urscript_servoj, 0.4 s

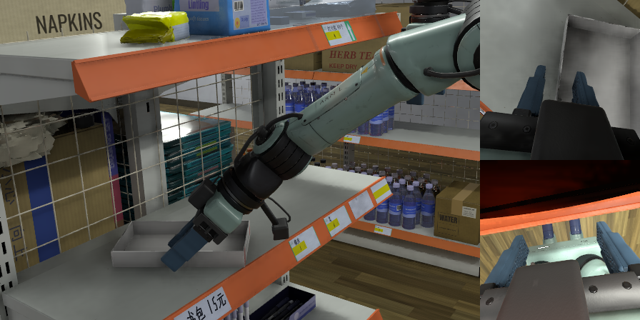R joints -46 11 -6 81 -20 94 39, 294 -41 199, 0 0 -100, 0 -100 0, 94. L joints 8 15 -6 99 -80 22 78, 488 418 25, 61 39 -69, 54 -84 0, 39. Torso joints 280. Camera -71 955 395, 60 -75 -29, -79 -61 -5
servoj([-0.8023, 0.1988, -0.0993, 1.4119, -0.3431, 1.6417, 0.6720]) # right
rq_move(0) # right
servoj([0.1333, 0.2549, -0.1130, 1.7357, -1.3931, 0.3827, 1.3662]) # left
rq_move(150) # left
set_torso([0.280])

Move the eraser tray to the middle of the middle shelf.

servoj([0.1340, 0.2539, -0.1112, 1.7337, -1.3856, 0.3847, 1.3584]) # left
rq_move(255) # left
